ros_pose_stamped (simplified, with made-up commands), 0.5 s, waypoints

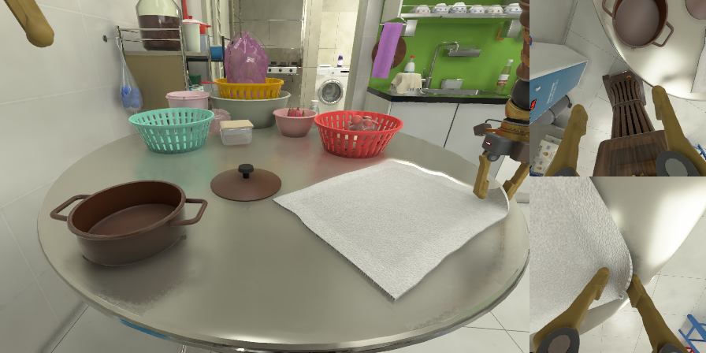R 196 -739 764, 0 0 -100, -81 -59 0, 27. L 430 -13 1037, 0 0 -100, 0 -100 0, 100. Camera 158 -60 1020, 68 -59 -43, -65 -76 1
right_pose: {position: {x: 0.1956, y: -0.7395, z: 0.7642}, orientation: {x: -0.892, y: 0.452, z: 0.002, w: 0.002}}
right_gripper: {position: 0.0274}
left_pose: {position: {x: 0.4300, y: -0.0128, z: 1.0368}, orientation: {x: -1.000, y: 0.000, z: 0.000, w: 0.002}}
left_gripper: {position: 0.1000}

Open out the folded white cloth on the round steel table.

right_pose: {position: {x: 0.1796, y: -0.7502, z: 0.8055}, orientation: {x: -0.892, y: 0.452, z: -0.003, w: 0.009}}
right_gripper: {position: 0.0604}
left_pose: {position: {x: 0.4300, y: -0.0130, z: 1.0364}, orientation: {x: -1.000, y: 0.000, z: 0.000, w: 0.002}}
